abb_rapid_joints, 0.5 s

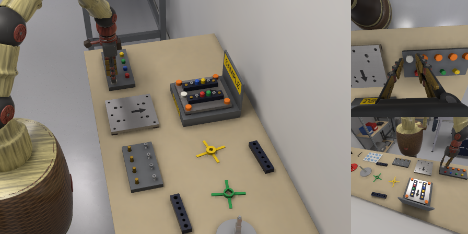R joints -52 35 24 86 0 34 52, 411 490 65, 1 1 -100, 0 100 1, 38. Torso joints 265. Base. Camera 308 -1055 1298, 17 70 -69, 97 -23 0
MoveAbsJ [-52.2,34.7,24.0,86.2,-0.2,34.1,52.3], vmax, fine, tool0;
g_MoveTo 38.2;
Set_torso [265.0];
Set_base [0.0,0.0,0.0];

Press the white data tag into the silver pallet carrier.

MoveAbsJ [-52.2,36.4,24.7,85.3,-0.2,32.7,52.2], vmax, fine, tool0;
Set_base [0.0,-0.2,0.0];
